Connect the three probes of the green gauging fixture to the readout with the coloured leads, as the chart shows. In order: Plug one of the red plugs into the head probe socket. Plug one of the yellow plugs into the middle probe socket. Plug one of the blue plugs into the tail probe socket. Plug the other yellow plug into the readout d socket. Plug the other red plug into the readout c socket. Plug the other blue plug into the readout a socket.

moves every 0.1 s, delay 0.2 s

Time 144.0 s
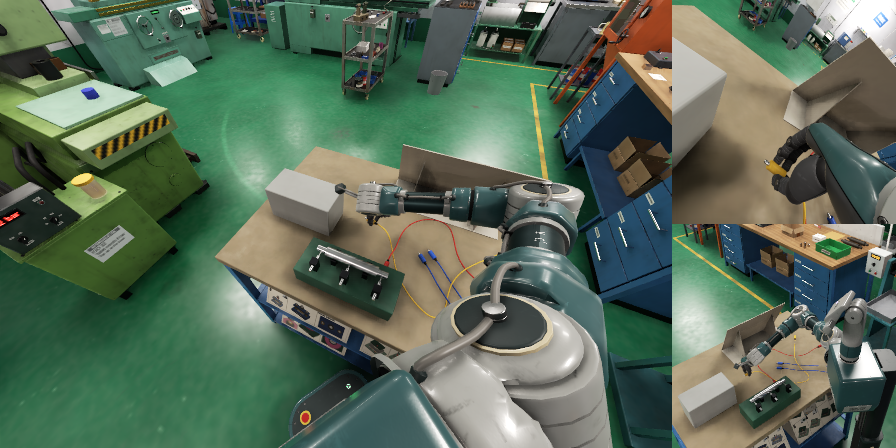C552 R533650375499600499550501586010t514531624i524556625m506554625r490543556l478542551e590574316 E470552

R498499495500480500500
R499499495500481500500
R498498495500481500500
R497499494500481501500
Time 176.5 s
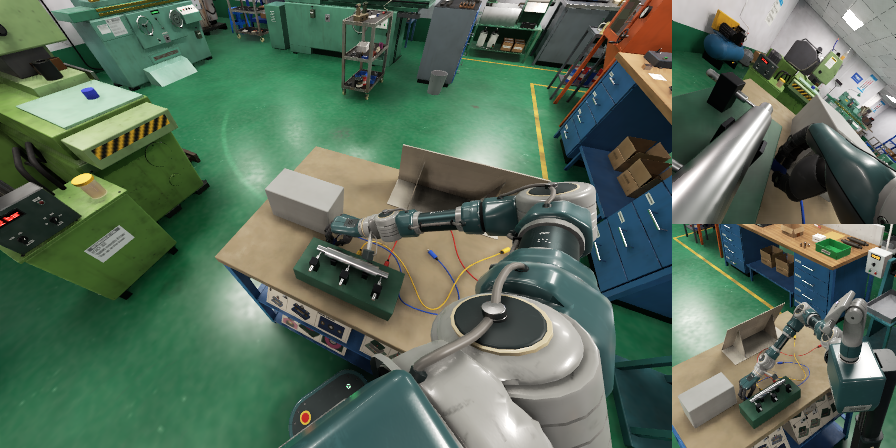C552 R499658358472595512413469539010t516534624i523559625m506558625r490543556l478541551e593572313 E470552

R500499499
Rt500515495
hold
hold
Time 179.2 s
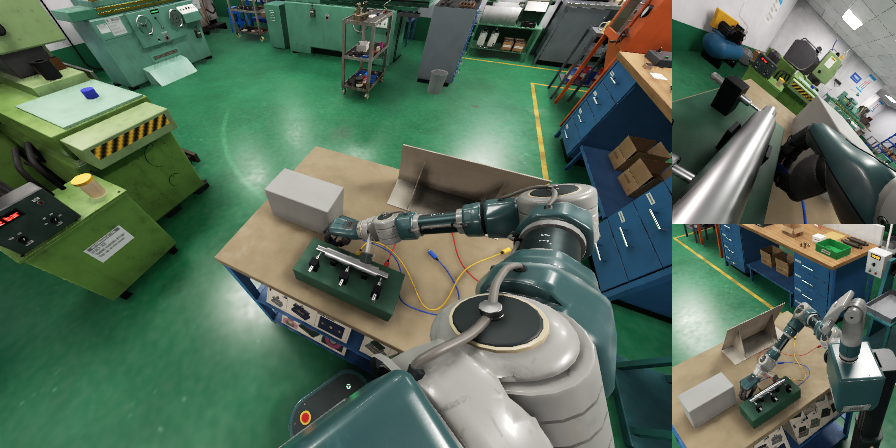C553 R498658356472595513414469540008t514536624i523559625m506558625r490543556l478541551e594572312 E470552

R496500490
R496500491
hold
R496501491
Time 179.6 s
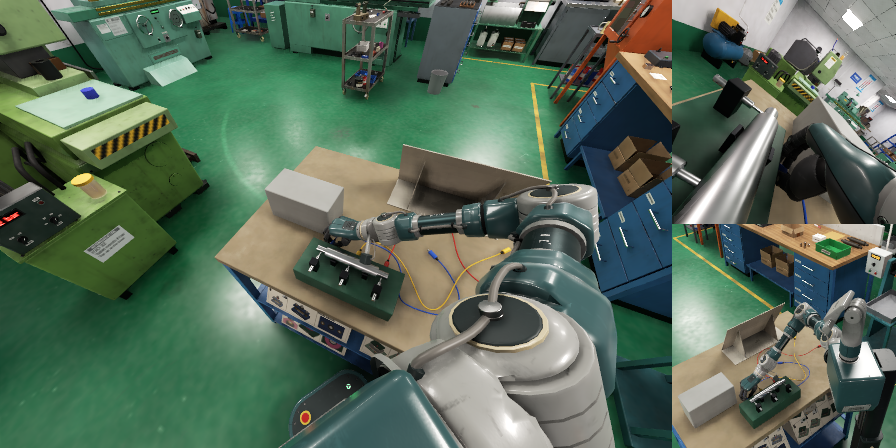C553 R498658355472595513414469539008t514536624i523559626m506559625r490543556l478541551e594573312 E470552

R496501490
R495501490
hold
hold
R497501492
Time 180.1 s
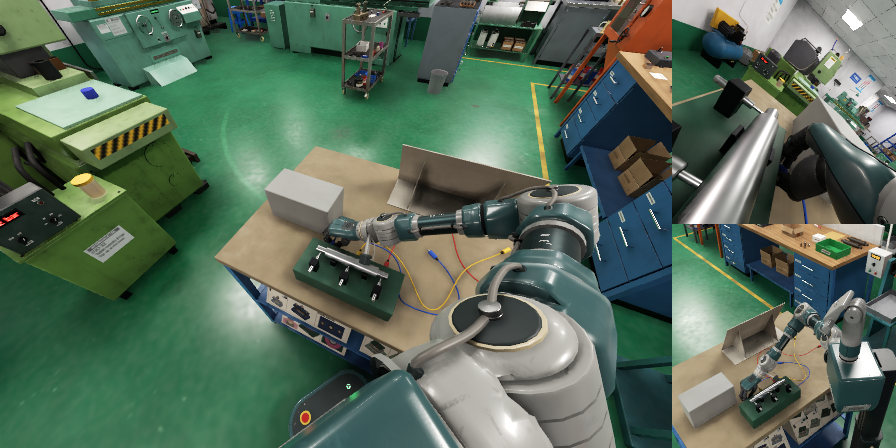C553 R498658355472595514414469540008t514536623i523559626m506559625r490543556l478541551e594573312 E470552

R498501494t506525490i498486494m499488494
R499501495t506522491i498487495m499489495
R499501496t505521492
R500501498t505520493i498488496m500490496
R500501500t504519493m501491496
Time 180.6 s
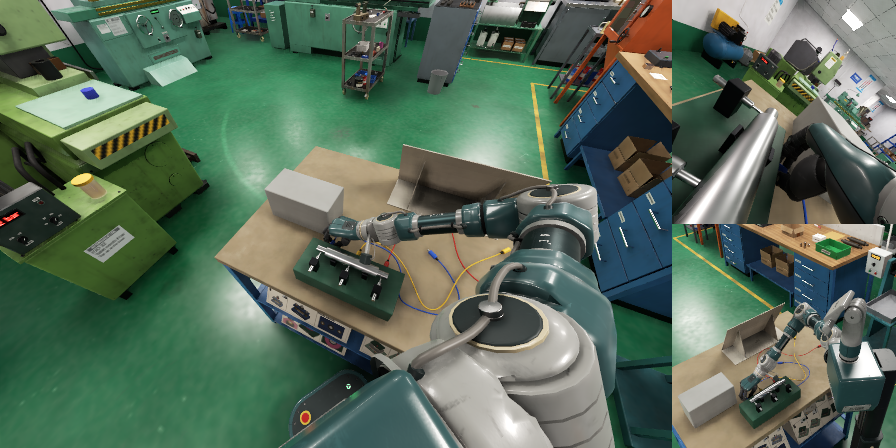C553 R498658355472595513413469539008t514536624i523559626m505559625r490543556l478541551e594573312 E470552

R501501501t504519493i498489496
R501501502t504518493
hold
R501501501t502517494m499492496
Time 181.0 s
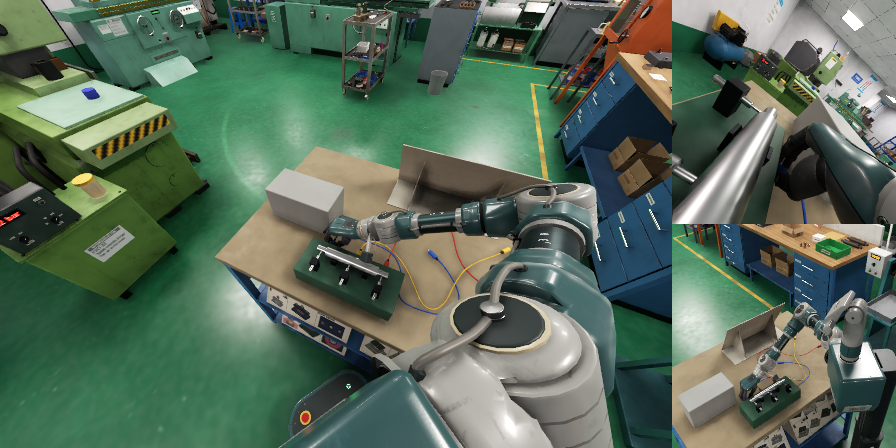C552 R498658356471595512413469539009t515535624i523559626m507559625r490543556l478541551e594572313 E470552

Ri499489496
hold
Rm499492497
R501501500500500499500
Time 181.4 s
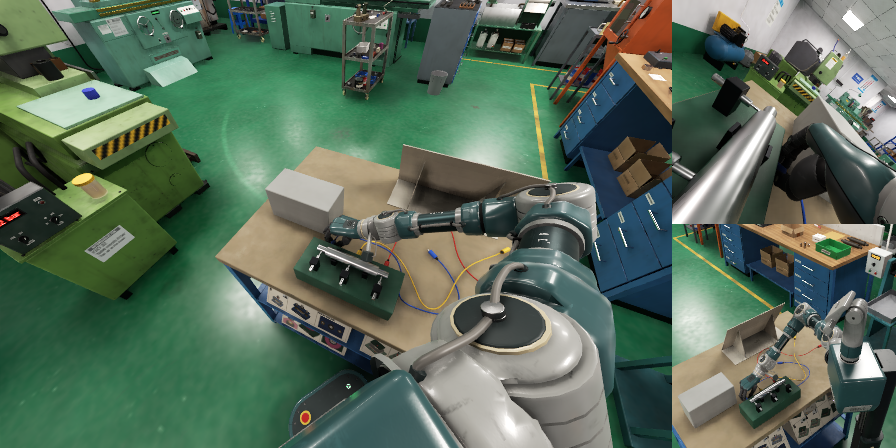C552 R499658357471595512413469539009t516535624i524559626m507558625r490543556l478541551e594572314 E470552

hold
hold
R500499499500500500500
hold
hold
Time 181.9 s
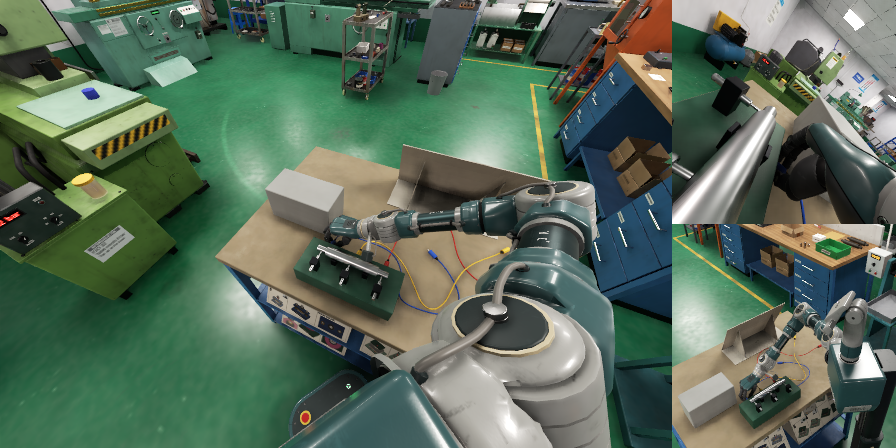C552 R499658357472595512413469539009t516535624i524560626m506559625r490543556l478541551e593572314 E470552

hold
R500499499
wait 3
Rt501516495m499493497
Rt500508498i499495499m500497499
Rt500500499i500501500m501500500
Rt500499500m500501500
Rt500498500i500501500m500502500
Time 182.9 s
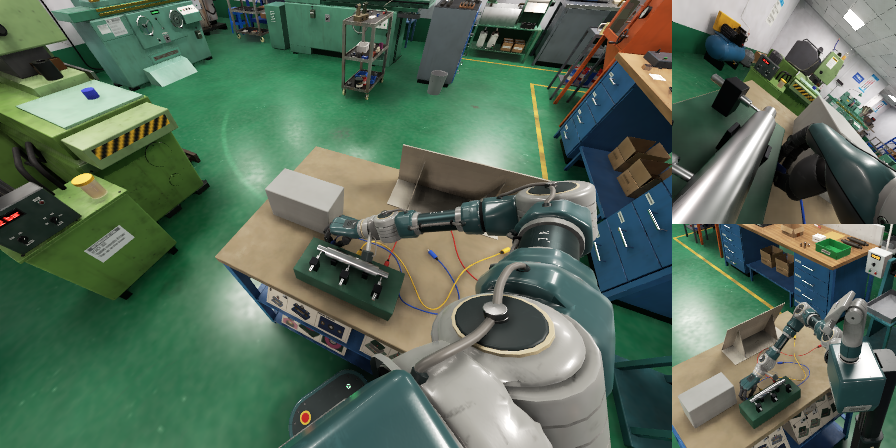C552 R499658356472595512413469539010t516535624i524560626m506559626r490543556l478541551e593572314 E470552

Rt500498500i500502500m499502500
R499499498t500497500i500503500m500503500
Rt499492500i500508499m500508499r500498503l500499501
Rr500498507l501498505
Rr500500505l500499504
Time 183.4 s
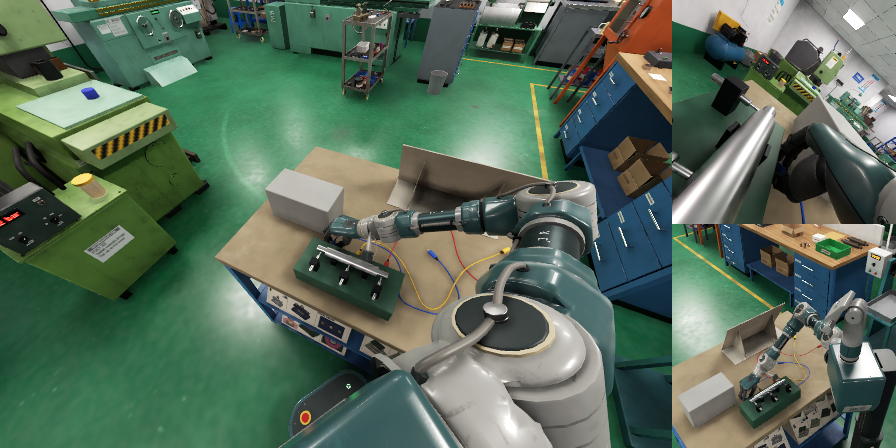C552 R499658356472595512413469539016t516532624i524563626m506562626r490543556l478541551e593572314 E470552

Ri499501500r500500503l500500504
Rr500500502l500499504
Rl501499504
Rr500500502
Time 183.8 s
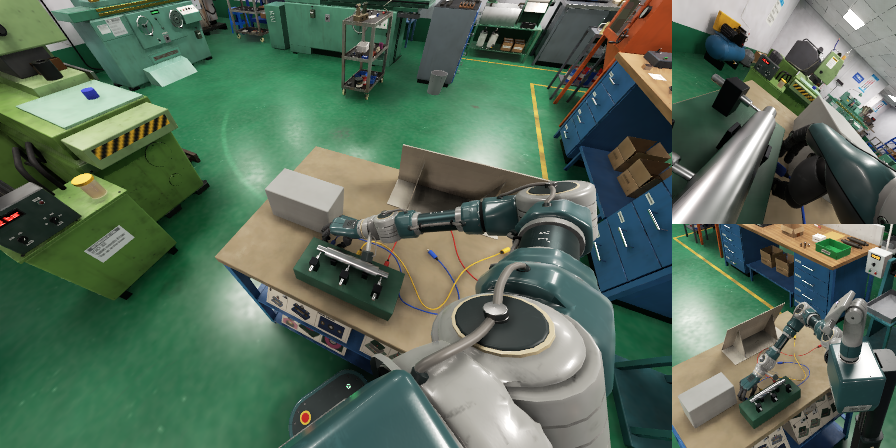C552 R499658356472595512413469539030t515525624i524570625m506569625r490542562l478540555e593572314 E470552

Rr500500502
R501497500l500500501
R504494503499500501500
R507488504498501501500r500499501
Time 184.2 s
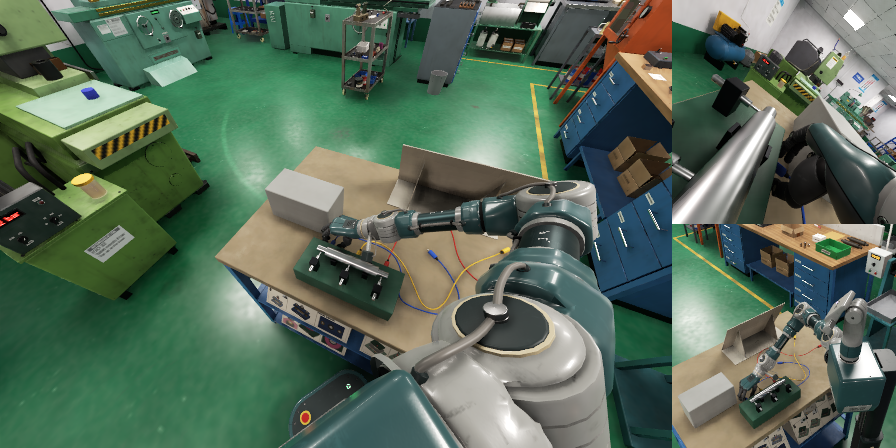C552 R499658356472595512413469539030t515525624i523569625m506569625r490541565l479539559e593571314 E470552

R510484503498503500500
R510480502499503499500
R511481501499503498500
R510482502499503497500
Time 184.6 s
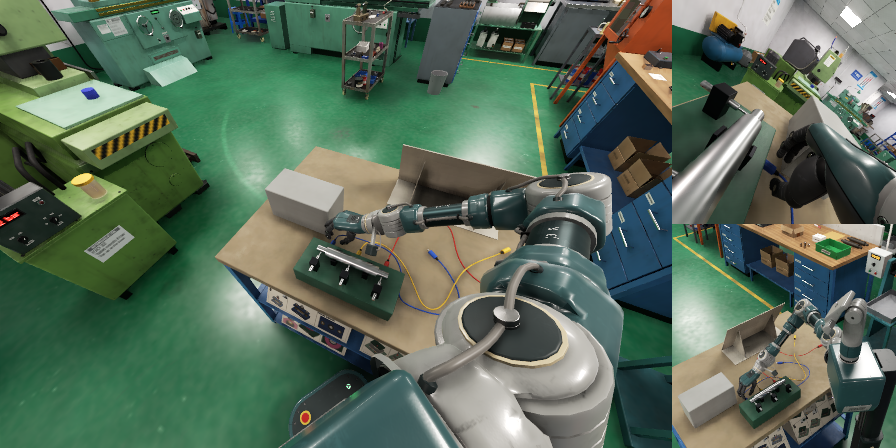C552 R502653358471595510414470541030t515525624i523569625m506569625r490540566l479539560e595567313 E470552

R509486501499504497500
R507490500499503498500
R504495499
hold
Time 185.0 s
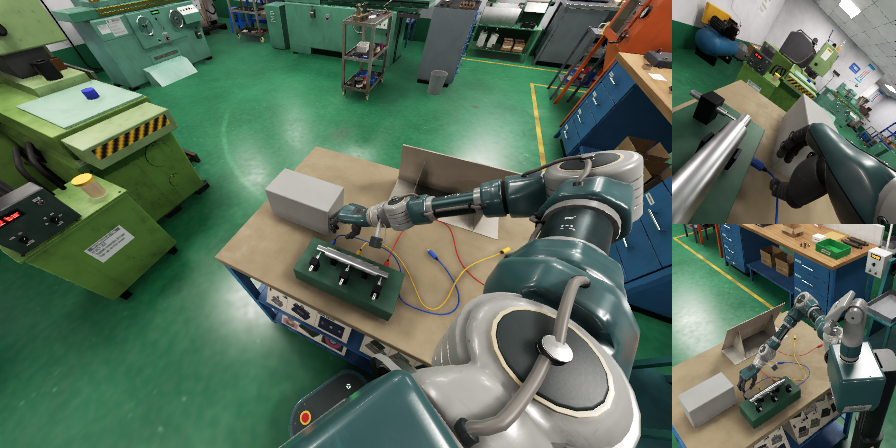C552 R506646359475596510415473546030t515525624i523569625m506569625r490540566l479539560e597557313 E470552

R500499499500500499500
hold
hold
hold
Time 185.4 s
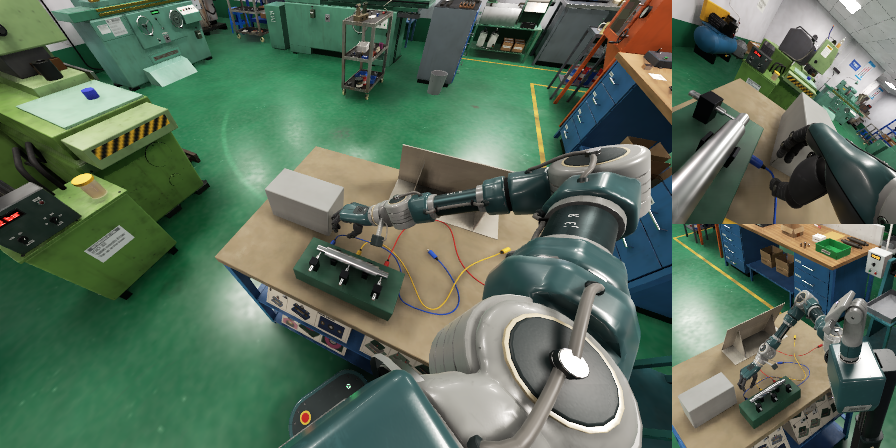C552 R507646359476597510415474547030t515525624i523569625m506569625r490540566l479539560e596556313 E470552

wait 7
Re501501498
Re501502499
Re503505497
Re503505497
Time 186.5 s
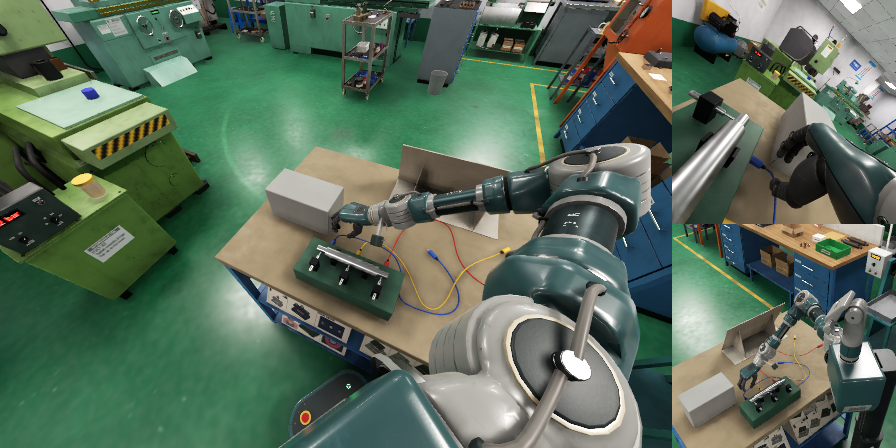C552 R507646359476597510415474546030t515525624i523569625m506569625r490540566l479539560e596556314 E470552

Re500500499
Re500501499
R501499499e501500498
R508497500500501499500e504495496
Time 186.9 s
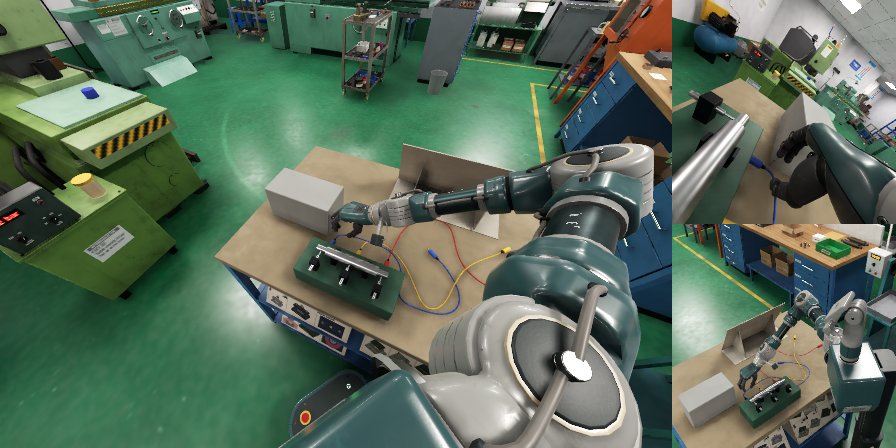C552 R507645359476597510415474547030t515525624i523569625m506569625r490540566l479539560e597555313 E470552

R519495501499503497500e507488493
R532493501498506494500
R543491501497507492500e526503467
R549490499496507493500e529510459
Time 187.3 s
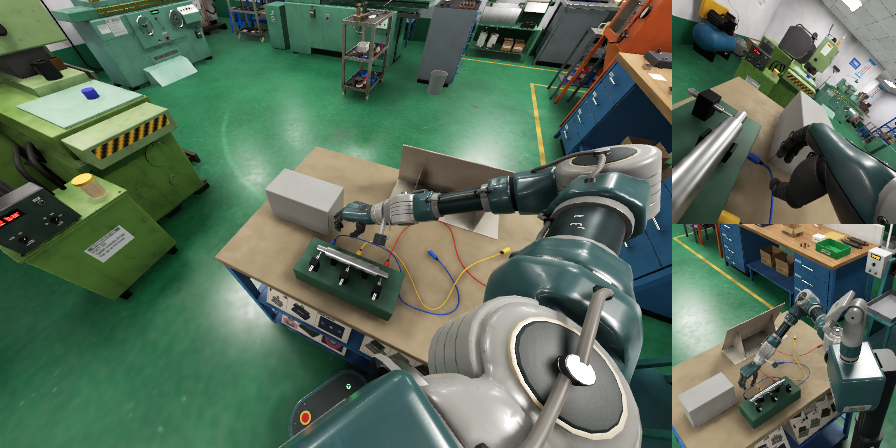C552 R510645359478597510416476548030t515525624i523569625m506569625r490540566l479539560e598554312 E470552

R552490496495507493500
R551490496497508494500e523508459
R548495495497508494500
R548497493497507495500e514492472
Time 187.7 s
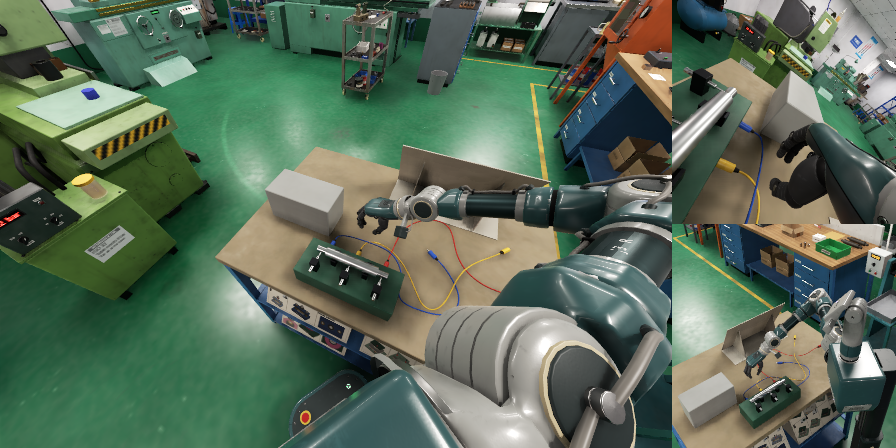C552 R532642360489599506420488559030t515525624i523569625m506569625r490540566l479539560e611558292 E470552

R548498491498507497500e512485473
R550500486498508497500
R551498485499508498500
R549499483499508498500
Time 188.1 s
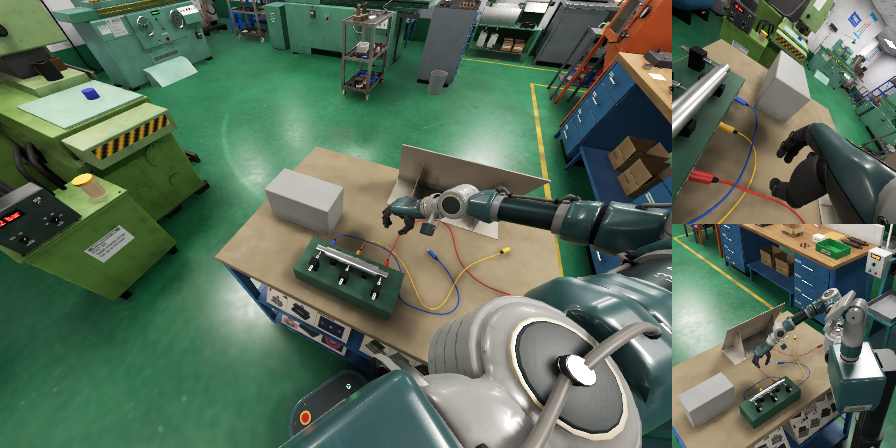C552 R550640358494600504425493566030t515525624i523569625m506569625r490540566l479539560e615555283 E470552

R549499483498508498500e507504462
R548499483498507498500
R547499484499507499500
R547499484499507499500
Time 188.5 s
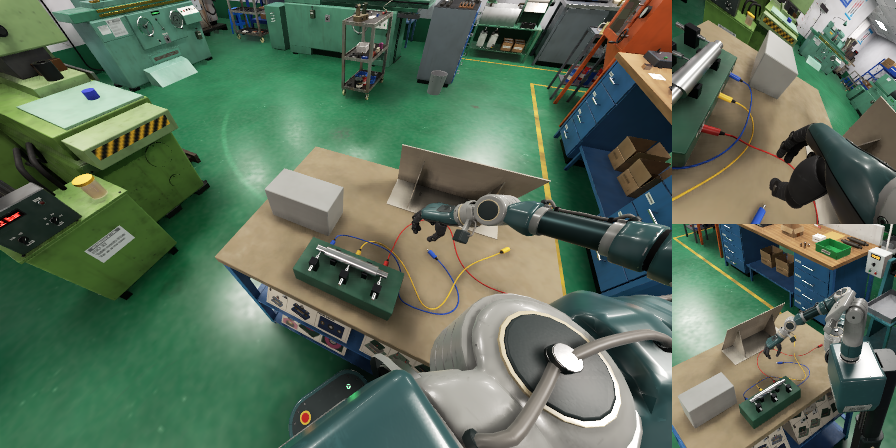C552 R571640352498600502434497575030t515525624i523569625m506569625r490540566l479539560e618553268 E470552

R548500484499507499500
R549500485499506499500
R550501487499506499500
R551501491499506499500
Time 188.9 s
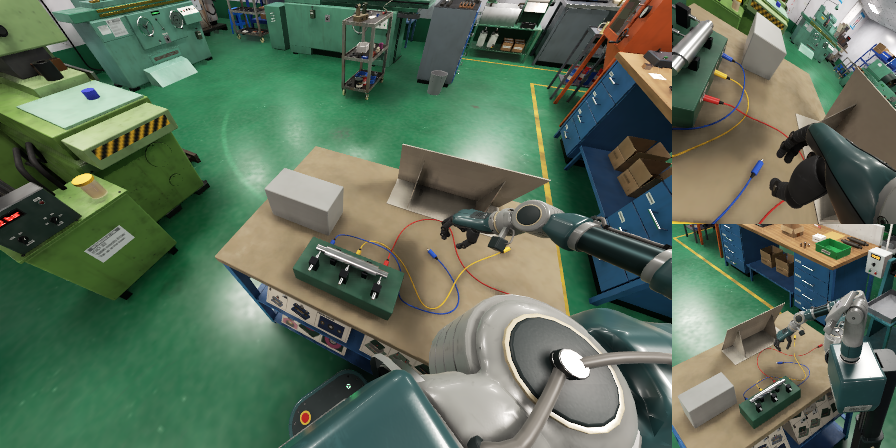C552 R591639345499600501441498581030t515525624i523569625m506569625r490540566l479539560e619555254 E470552

R551500494498506499500
R550500497499505499500
R549500500499505499500
R549501505499504499500e499518514
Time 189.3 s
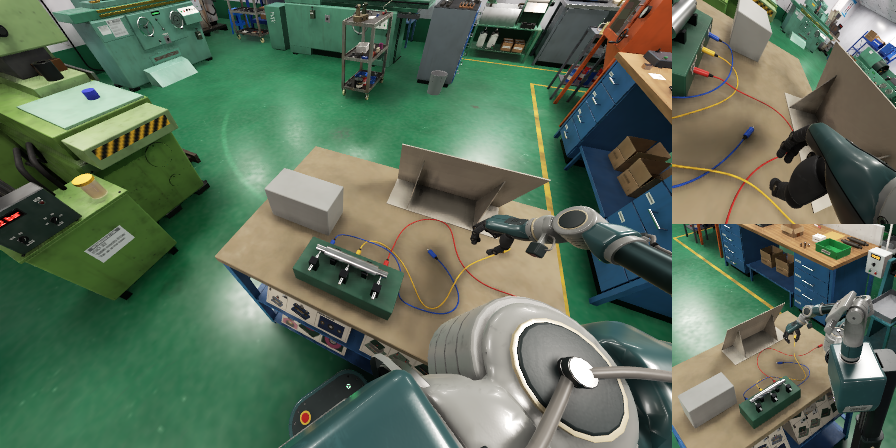C552 R612640341500600500448500586030t515525624i523569625m506569625r490540566l479539560e618559248 E470552

R549501510499503499500
R547502517
R543502523
R532501525
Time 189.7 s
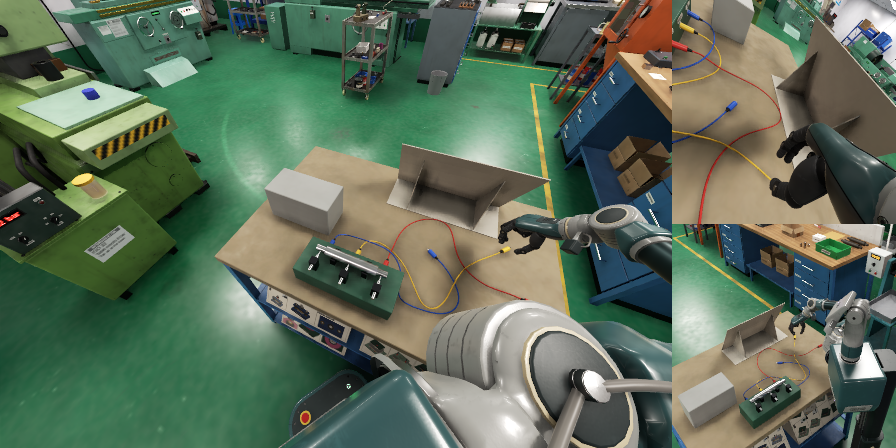C552 R633640343500600499453501588030t515525624i523569625m506569625r490540566l479539560e618565252 E470552

R522501522500501499500
R511500513
hold
hold
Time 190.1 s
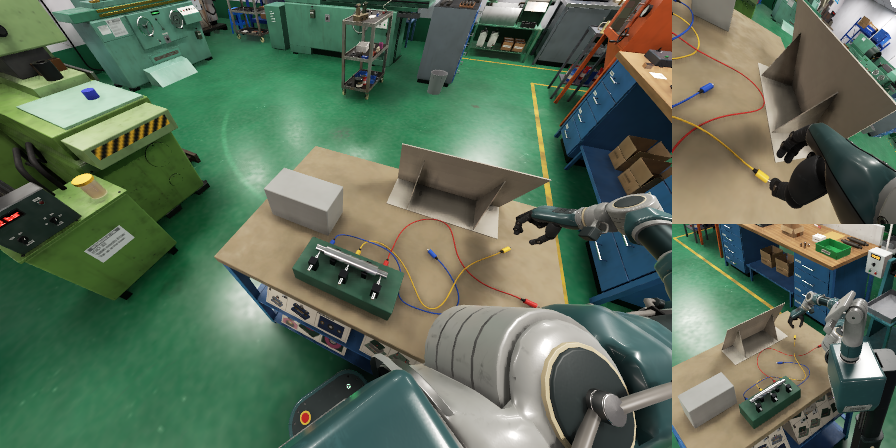C552 R648641351500600498454501589030t515525624i523569625m506569625r490540566l479539560e616569268 E470552

hold
hold
R498499499
R498500499
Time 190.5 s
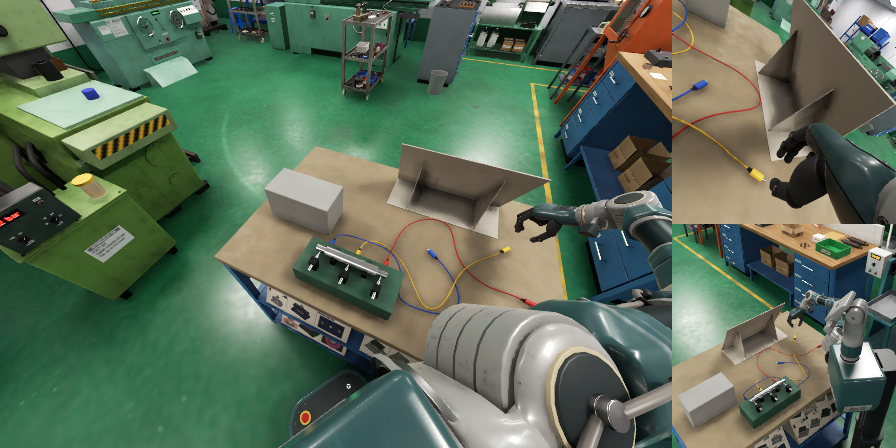C552 R649641353500600498454502589030t515525624i523569625m506569625r490540566l479539560e616569271 E470552

R498506499e498509506
R498515499e498518506
R498523499e498525506
R498527499e498527507
R498525499e498526506
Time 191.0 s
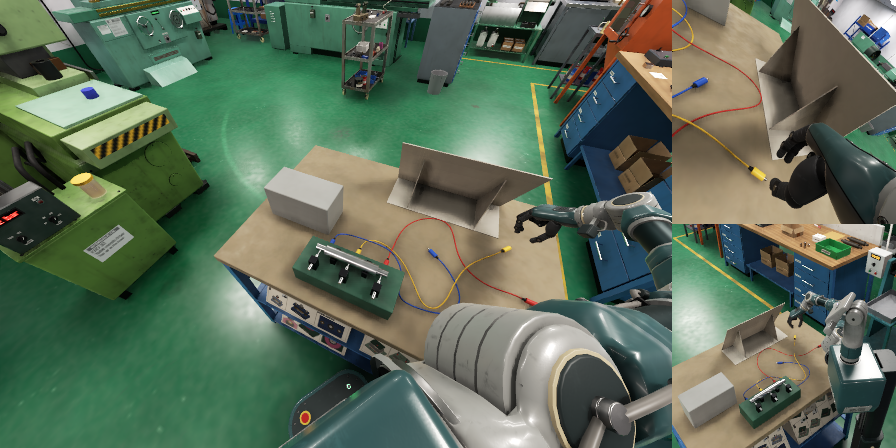C552 R649642353500600498454502589030t515525624i523569625m506569625r490540566l479539560e616571271 E470552

R497522499e498525505
R497517499e499522505
R498511499e500517503
hold
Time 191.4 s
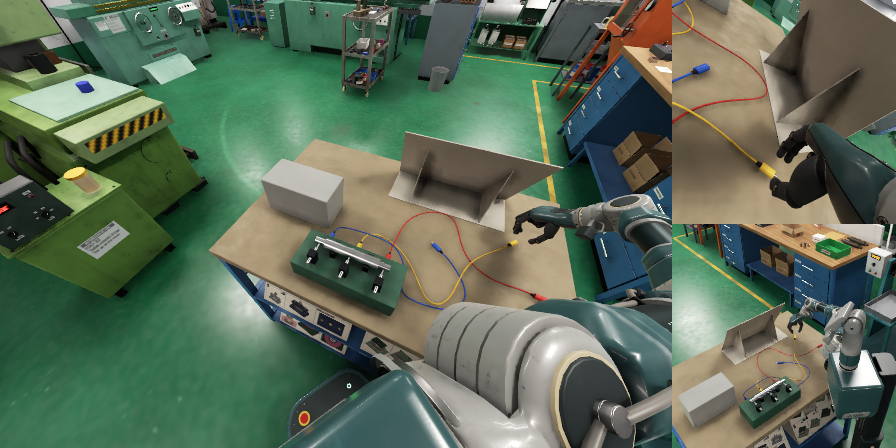C552 R649644353500600498454502589030t515525624i523569625m506569625r490540566l479539560e615571271 E470552

R498499499
hold
hold
hold
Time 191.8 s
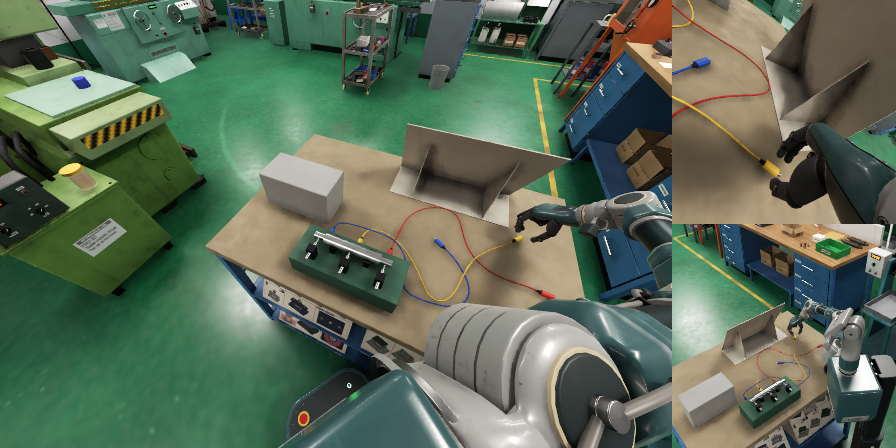C552 R649641353500600498454502589030t515525624i523569625m506569625r490540566l479539560e616569271 E470552

R497501499
R497502500
R496504501500501500500
R496504502
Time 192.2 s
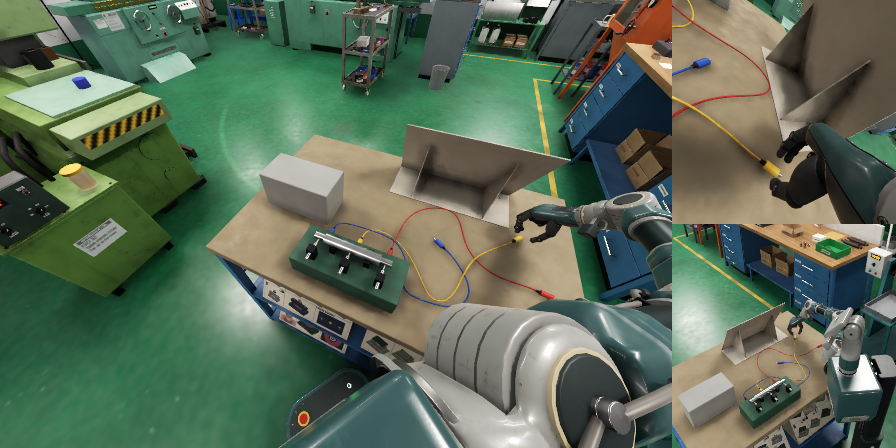C552 R649642353500600498454502589030t515525624i523569625m506569625r490540566l479539560e616569271 E470552

R496504501
R497504500
R497505500500501500500
R498505500
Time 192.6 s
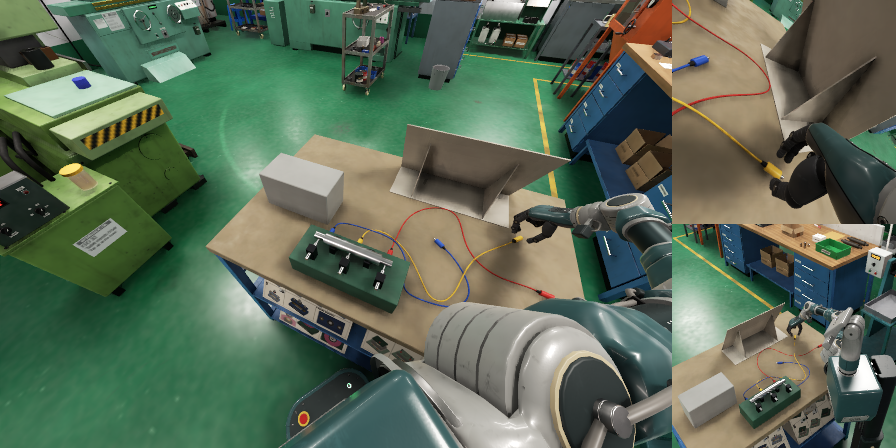C552 R648644354500600498455502589030t515525624i523569625m506569625r490540566l479539560e615570272 E470552

R498505499
R498505499
R497505498
R498504498
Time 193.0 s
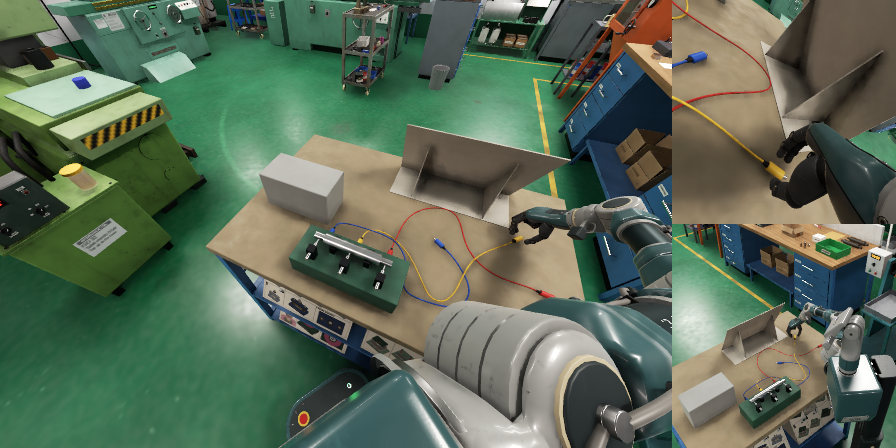C552 R648646354500600498456502590030t515525624i523569625m506569625r490540566l479539560e615572273 E470552

R498504499
R498505499
R498505499
R498505498e495511507
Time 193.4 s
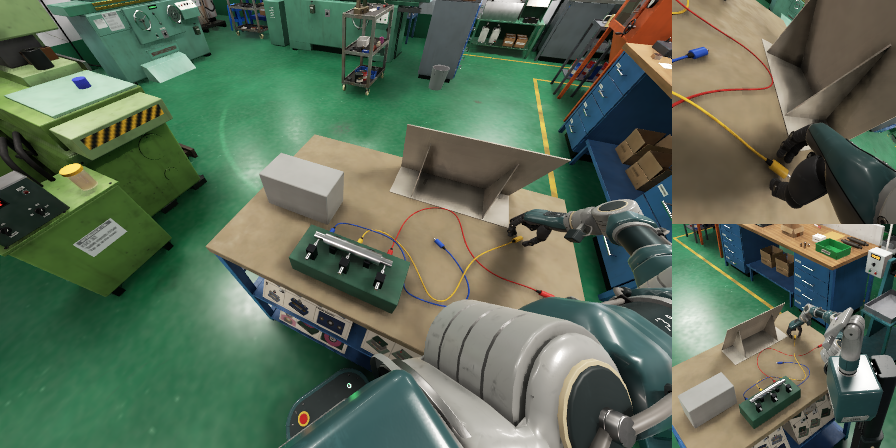C552 R648649354500600498456502590030t515525624i523569625m506569625r490540566l479539560e614573274 E470552

R498498498e499501504
hold
Ri501501500
hold
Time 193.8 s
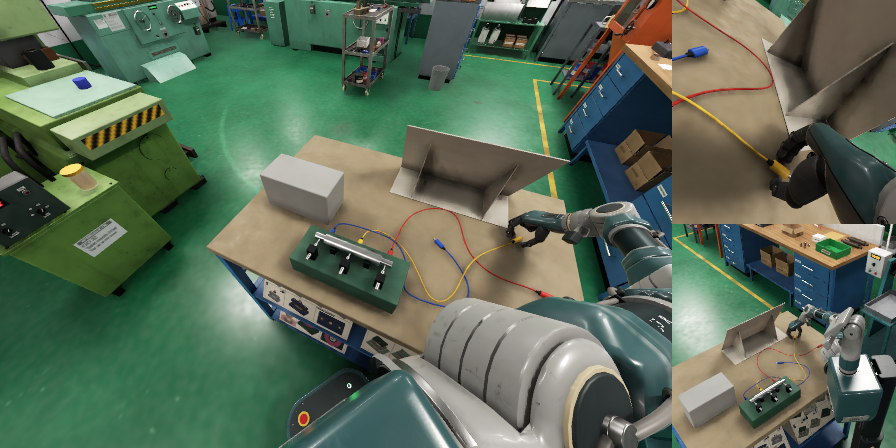C552 R648650354500600498456502590030t515524624i523569625m506569625r490540566l479539560e614575274 E470552

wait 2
Rt500502500i500498500m500498500
Rt500504500i500496500m500496500
Rt500504500i500496500
Rt500504500i500495500m500496500
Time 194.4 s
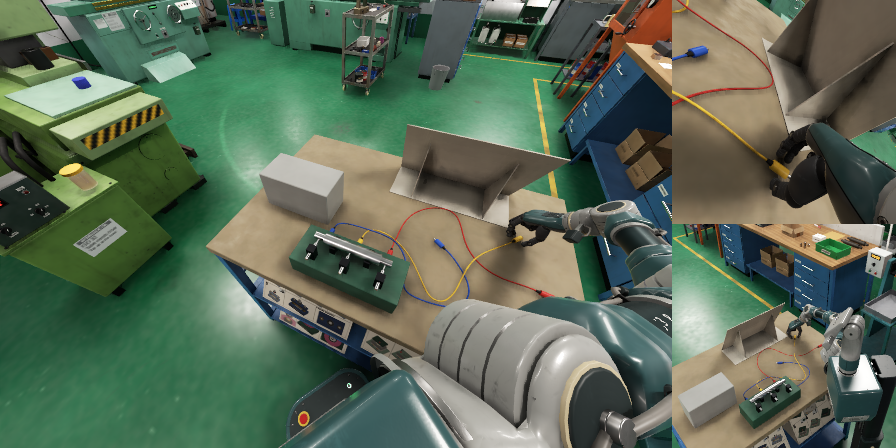C552 R648649354500600498456502590028t515525624i524569625m506568625r490540566l479539560e614573274 E470552

Rt500504500i500496500m500496500
Ri500495500m500496500
Rt500503500i500495500m500496500
Rt500504500i500495500m500496500
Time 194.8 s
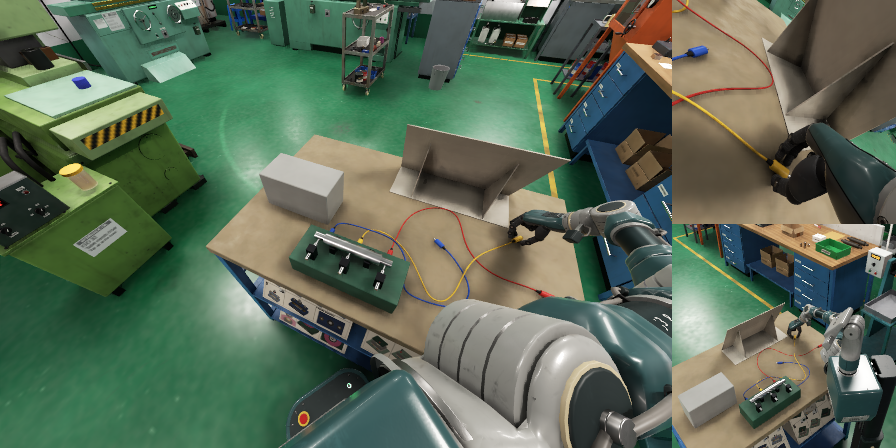C552 R648649354500600498456502590018t515530624i524563625m506563625r490540566l479539560e614573274 E470552

Ri499495500m500496500
R498499498t500499500i499500500m500496500
R498500498t500503499i499498499m500499500
Rt500508498i499496499m500499499r500500498l500500498
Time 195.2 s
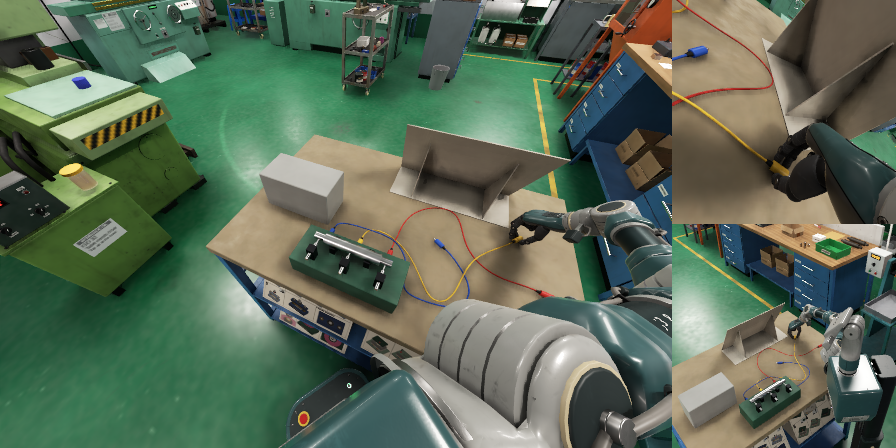C552 R648649354500600498456502590012t515532625i524559626m506559625r490540566l479539560e614573274 E470552

Rt501512496i499495498m500498498r500500497l501500497
R498500499t501511497
Ri499494498m499495498r500500497l501501497
Rr500500497
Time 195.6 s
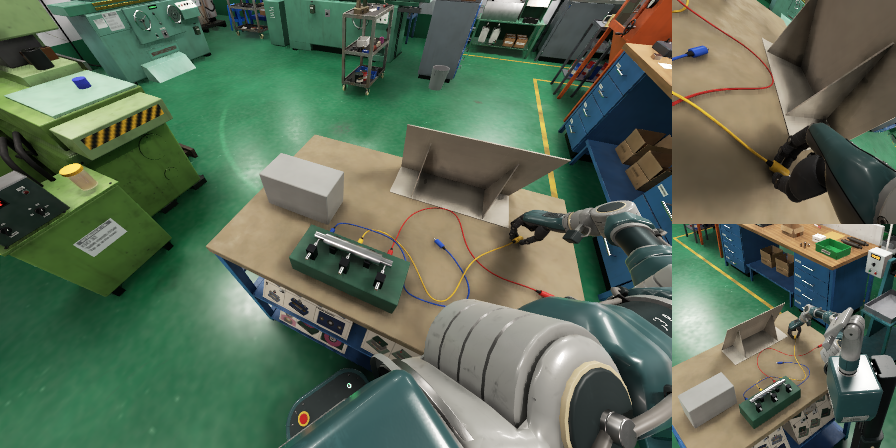C552 R648650354500600498456502590011t515533624i523559625m507559625r490540563l479539558e614574274 E470552

Rl500500498
Rr500500497l500500498
hold
Rr500501497l500501498
hold
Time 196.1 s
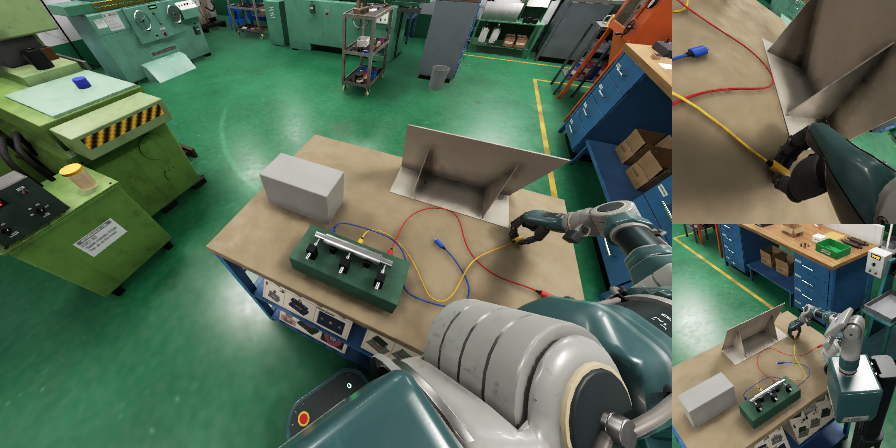C552 R648650354500600498456501590011t515533624i523559625m506559625r490540559l479540554e614574274 E470552

R498499498t501512497i499494498m500495498l500501498
R498493497t501515495i499492497m500494497r500501499
R496485496t501516495m500493497l500501499
R492476492500499500500r499501499l500501499
R487472487r499501499
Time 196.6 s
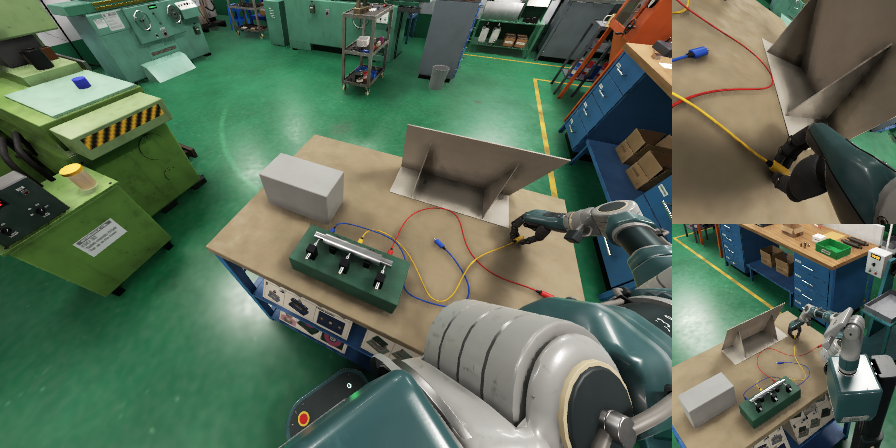C552 R648648354500600498456502590010t515533624i524558625m506559625r490541557l478541552e614573273 E470552

R482473482500497500500
R479476480500496500500
R476479480501495501500
R473482482501494501500
